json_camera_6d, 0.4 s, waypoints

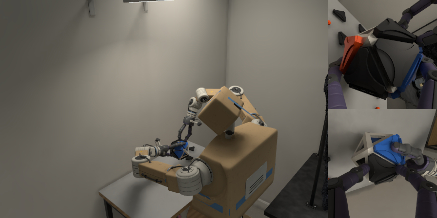R 118 188 1651, -33 94 -1, -60 -22 -77, 43, tips 0 -30 146, 0 30 147. L 91 250 1650, 84 0 54, 42 -62 -66, 115, tips 0 64 148, 0 -68 148. Base. Camera 1020, -5 -92 -38
{"right": {"position": [0.118, 0.188, 1.651], "rotation": [0.725, 0.246, -0.643, -0.605, -0.220, -0.766], "gripper": 0.043, "thumb": [0.000, -0.030, 0.146], "index": [0.000, 0.030, 0.147]}, "left": {"position": [0.091, 0.250, 1.650], "rotation": [-0.333, -0.782, 0.526, 0.419, -0.623, -0.660], "gripper": 0.115, "thumb": [0.000, 0.064, 0.148], "index": [0.000, -0.068, 0.148]}, "base": [0.000, 0.000, 0.000]}

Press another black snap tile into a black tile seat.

{"right": {"position": [0.116, 0.198, 1.652], "rotation": [0.723, 0.247, -0.645, -0.591, -0.262, -0.763], "gripper": 0.028, "thumb": [0.000, -0.021, 0.144], "index": [0.000, 0.016, 0.144]}, "left": {"position": [0.091, 0.249, 1.650], "rotation": [-0.333, -0.783, 0.525, 0.420, -0.622, -0.661], "gripper": 0.100, "thumb": [0.000, 0.033, 0.151], "index": [0.000, -0.023, 0.152]}, "base": [0.000, 0.000, 0.000]}
